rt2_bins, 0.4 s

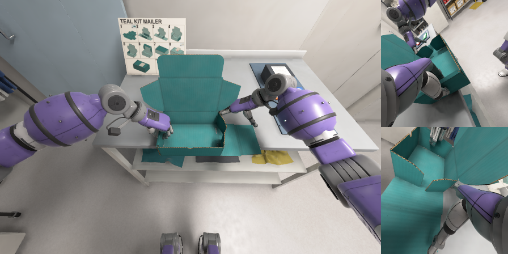R 521 -201 845, -4 -12 -99, 35 93 -12, 96, tips 17 -31 114, 27 143 97, 4 155 101, -17 145 97. L 432 112 867, 7 6 -100, -7 100 6, 3, tips 13 -36 124, 19 -54 123, 7 -55 123, -11 -44 55. Base. Head 0 54. Camera 150 0 1326, 58 0 -81, 0 -100 0

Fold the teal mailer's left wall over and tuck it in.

0 127 109 131 128 128 124 0 128 128 128 127 128 128 128 128 128 128 128 128 128 128 128 128 128 128 255 129 127 127 130 122 131 128 128 127 128 128 128 128 128 128 128 128
